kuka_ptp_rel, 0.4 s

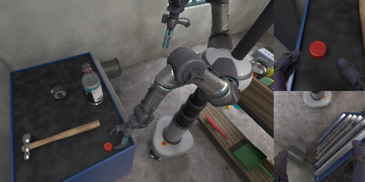R joints 157 -1 53 77 -18 -88 -39, 276 7 280, 0 0 -100, 0 100 0, 83, tips 0 -50 96, 8 49 97, -8 49 97. L joints 134 13 -28 111 11 21 99, 365 422 53, 50 51 -70, 71 -70 0, 50, tips 0 31 96, 8 -30 97, -8 -30 97. Torso joints 399. Camera 258 582 637, 13 -58 -80, -95 -30 6

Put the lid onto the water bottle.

L: PTP_REL {A1 -6.68, A2 -0.79, A3 0.37, A4 -5.61, A5 4.98, A6 -0.88, A7 1.60}
L: GRIP(43.1)
L: SET_thumb({thumb_x 0.0, thumb_y -3.1, thumb_z 0.1})
L: SET_index({index_x 0.0, index_y 6.7, index_z -0.4})
L: SET_middle({middle_x 0.0, middle_y 6.8, middle_z -0.4})
